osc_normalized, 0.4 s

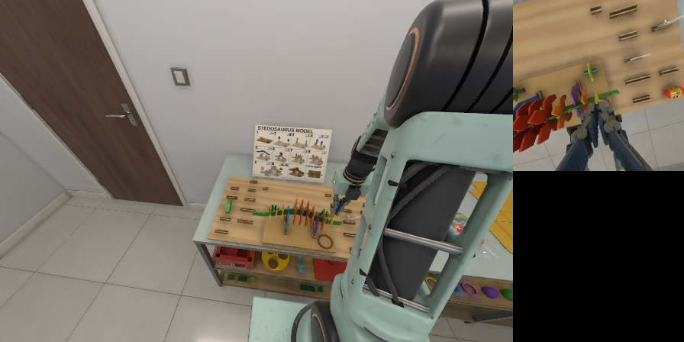R 409 -107 184, 0 -1 -100, -2 -100 1, 3. Base. Camera 2 145 735, 73 9 -68, 12 -99 0

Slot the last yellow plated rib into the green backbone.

[0.003, 0.016, -0.026, 0.000, 0.000, 0.015, 0.99, 0.000, 0.000, 0.000]
